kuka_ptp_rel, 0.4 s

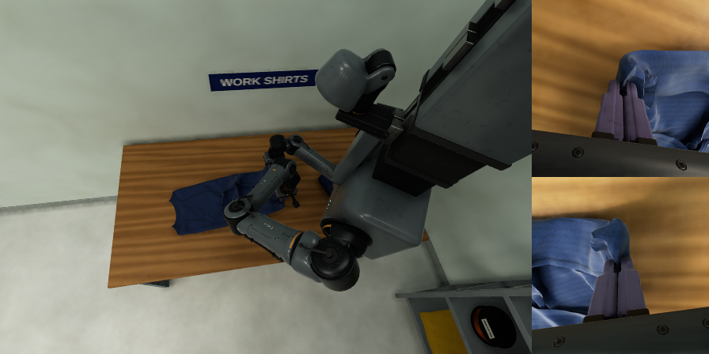R joints -9 -11 11 108 -48 -98 -96, 368 -198 131, 4 4 -100, -76 -65 -5, 5. L joints 59 -3 -106 94 -79 -33 139, 242 -68 131, 1 1 -100, 76 65 1, 5. Torso joints 610. Base. Camera 199 412 1271, 13 -43 -89, -89 -44 8

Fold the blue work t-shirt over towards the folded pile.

R: PTP_REL {A1 -3.56, A2 -1.21, A3 4.56, A4 1.62, A5 -1.88, A6 8.45, A7 -3.19}
R: GRIP(0.0)
L: PTP_REL {A1 -1.96, A2 -1.82, A3 -0.59, A4 -2.55, A5 -0.36, A6 -1.98, A7 -0.03}
L: GRIP(6.6)
